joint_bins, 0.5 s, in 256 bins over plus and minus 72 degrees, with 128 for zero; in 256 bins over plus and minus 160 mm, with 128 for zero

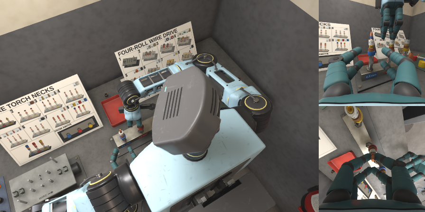R joints 74 10 -84 101 -105 96 115, 365 51 175, 0 0 -100, -91 42 0, 3, tips 18 -7 131, 19 12 131, -19 4 130, -19 -6 130. L joints 29 55 -121 111 -101 -92 -140, 290 151 119, 90 -38 22, -39 -92 0, 42, tips 19 29 131, 19 -30 132, -19 -29 131, -19 29 131. Torso joints 783. Base. Camera -88 165 1079, 45 -23 -86, -49 -87 -2

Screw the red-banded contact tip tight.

123 130 133 128 124 132 183 0 128 128 128 127 127 128 128 128 128 128 128 128 128 128 128 128 128 128 128 96 128 128 128 128 128 128 128 128 128 128 128 128 129 128 128 128
